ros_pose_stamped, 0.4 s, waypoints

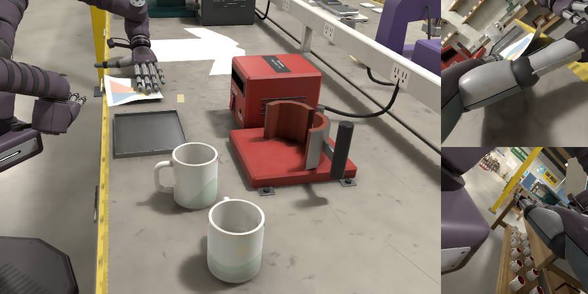R 193 287 780, -31 34 -89, -61 65 46, 32, tips 61 118 82, 27 160 110, 4 170 117, -18 161 111, -42 137 96. L 272 526 835, 25 -21 -94, -70 64 -33, 114, tips 139 3 33, 27 -160 110, 4 -171 116, -18 -158 115, -41 -136 96. Camera 1119 -381 1366, -45 74 -50, 84 54 3
right_pose: {position: {x: 0.1934, y: 0.2874, z: 0.7796}, orientation: {x: 0.355, y: -0.905, z: -0.219, w: 0.084}}
right_gripper: {position: 0.0318}
right_thumb: {thumb_x: 0.0615, thumb_y: 0.1182, thumb_z: 0.0825}
right_index: {index_x: 0.0267, index_y: 0.1595, index_z: 0.1100}
right_middle: {middle_x: 0.0044, middle_y: 0.1705, middle_z: 0.1167}
right_ring: {ring_x: -0.0181, ring_y: 0.1609, ring_z: 0.1110}
right_little: {little_x: -0.0416, little_y: 0.1365, little_z: 0.0960}
left_pose: {position: {x: 0.2717, y: 0.5263, z: 0.8346}, orientation: {x: -0.399, y: 0.902, z: -0.148, w: 0.075}}
left_gripper: {position: 0.1142}
left_thumb: {thumb_x: 0.1389, thumb_y: 0.0027, thumb_z: 0.0330}
left_index: {index_x: 0.0267, index_y: -0.1595, index_z: 0.1102}
left_middle: {middle_x: 0.0045, middle_y: -0.1711, middle_z: 0.1162}
left_ring: {ring_x: -0.0179, ring_y: -0.1581, ring_z: 0.1153}
left_little: {little_x: -0.0415, little_y: -0.1360, little_z: 0.0960}

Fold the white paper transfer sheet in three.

right_pose: {position: {x: 0.1934, y: 0.2874, z: 0.7797}, orientation: {x: 0.355, y: -0.905, z: -0.219, w: 0.084}}
right_thumb: {thumb_x: 0.0613, thumb_y: 0.1181, thumb_z: 0.0829}
right_index: {index_x: 0.0267, index_y: 0.1597, index_z: 0.1098}
right_middle: {middle_x: 0.0044, middle_y: 0.1706, middle_z: 0.1165}
right_ring: {ring_x: -0.0182, ring_y: 0.1612, ring_z: 0.1112}
right_little: {little_x: -0.0423, little_y: 0.1360, little_z: 0.0956}
left_pose: {position: {x: 0.2718, y: 0.5265, z: 0.8278}, orientation: {x: -0.399, y: 0.902, z: -0.148, w: 0.075}}
left_thumb: {thumb_x: 0.1388, thumb_y: 0.0026, thumb_z: 0.0329}
left_index: {index_x: 0.0268, index_y: -0.1599, index_z: 0.1099}
left_middle: {middle_x: 0.0046, middle_y: -0.1710, middle_z: 0.1164}
left_ring: {ring_x: -0.0181, ring_y: -0.1613, ring_z: 0.1112}
left_little: {little_x: -0.0415, little_y: -0.1368, little_z: 0.0952}
